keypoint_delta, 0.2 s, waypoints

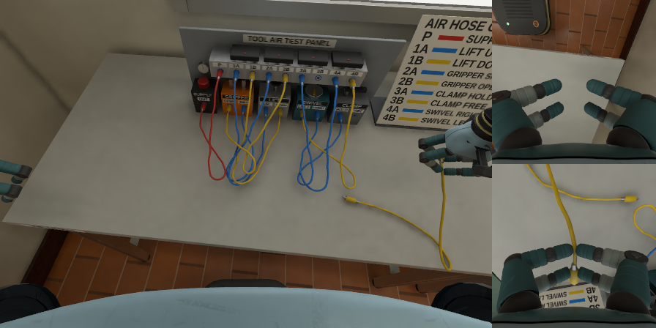R 435 477 270, -1 100 -2, -94 0 33, 1, tips 19 -8 108, 19 9 107, -19 12 107, -19 -12 107. L -452 421 184, 0 100 0, -100 0 0, 28, tips 19 22 109, 19 -22 109, -19 -22 109, -19 22 109. Base. Head 0 60. Camera 613, 0 86 51, 100 0 0

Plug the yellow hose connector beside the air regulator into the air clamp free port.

R473538572499499512505499502t500508494i500486490m500487491r500513491 L499500499496501501505500500t500500500i500501500m500500500r500500500 B500500500 E499499
